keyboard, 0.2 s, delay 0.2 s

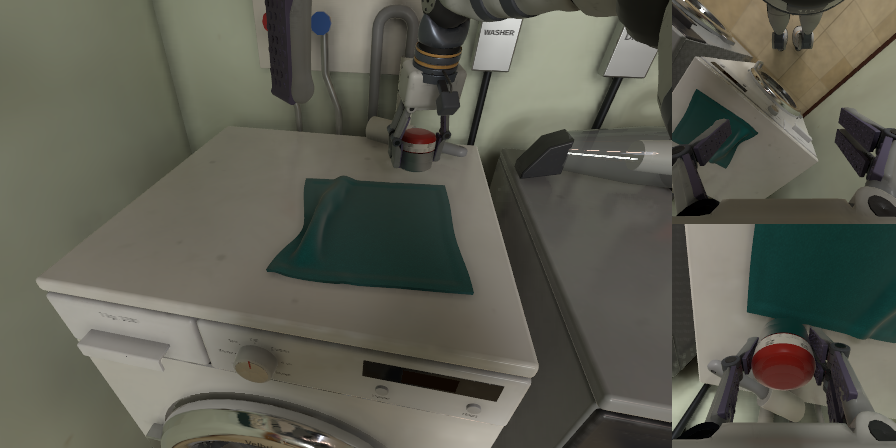R 138 256 564, -2 98 18, -99 0 -11, 61. L -75 48 126, 0 100 0, -84 0 -55, 120. Camera 1168, 0 59 81, 100 0 0

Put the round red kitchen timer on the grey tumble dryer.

R> d23 f1 s25 x7
